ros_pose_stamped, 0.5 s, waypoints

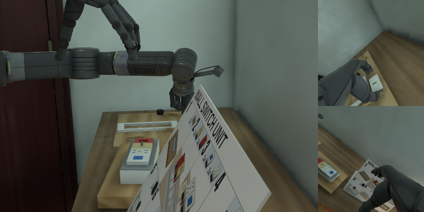R 435 -163 333, 0 0 -100, 100 0 0, 96, tips 15 -12 123, 21 106 124, 4 106 125, -13 107 122, -28 104 102. L 648 423 34, 0 0 -100, -5 -100 0, 60, tips 15 -9 124, 23 -85 125, 6 -84 125, -10 -40 66, -21 -39 59. Base. Camera 507 -849 422, 4 97 -26, 100 -5 -3
right_pose: {position: {x: 0.4348, y: -0.1635, z: 0.3328}, orientation: {x: -0.707, y: -0.707, z: 0.001, w: 0.001}}
right_gripper: {position: 0.0960}
right_thumb: {thumb_x: 0.0150, thumb_y: -0.0120, thumb_z: 0.1231}
right_index: {index_x: 0.0211, index_y: 0.1057, index_z: 0.1242}
right_middle: {middle_x: 0.0040, middle_y: 0.1062, middle_z: 0.1253}
right_ring: {ring_x: -0.0125, ring_y: 0.1067, ring_z: 0.1216}
right_little: {little_x: -0.0282, little_y: 0.1044, little_z: 0.1022}
left_pose: {position: {x: 0.6482, y: 0.4232, z: 0.0341}, orientation: {x: 1.000, y: -0.026, z: 0.000, w: 0.001}}
left_gripper: {position: 0.0605}
left_thumb: {thumb_x: 0.0150, thumb_y: -0.0090, thumb_z: 0.1242}
left_index: {index_x: 0.0233, index_y: -0.0847, index_z: 0.1253}
left_middle: {middle_x: 0.0059, middle_y: -0.0842, middle_z: 0.1249}
left_ring: {ring_x: -0.0103, ring_y: -0.0400, ring_z: 0.0659}
left_little: {little_x: -0.0210, little_y: -0.0390, little_z: 0.0593}
base: {forward: 0.0000, left: 0.0000, turn_left: 0.000}

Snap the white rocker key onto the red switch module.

right_pose: {position: {x: 0.4347, y: -0.1640, z: 0.3329}, orientation: {x: -0.707, y: -0.707, z: 0.001, w: 0.000}}
left_pose: {position: {x: 0.6484, y: 0.4365, z: 0.0304}, orientation: {x: 1.000, y: -0.026, z: 0.001, w: 0.001}}
left_gripper: {position: 0.0600}
left_thumb: {thumb_x: 0.0146, thumb_y: -0.0099, thumb_z: 0.1242}
left_index: {index_x: 0.0242, index_y: -0.0842, index_z: 0.1254}
left_middle: {middle_x: 0.0067, middle_y: -0.0848, middle_z: 0.1258}
left_ring: {ring_x: -0.0104, ring_y: -0.0400, ring_z: 0.0661}
left_little: {little_x: -0.0210, little_y: -0.0397, little_z: 0.0586}
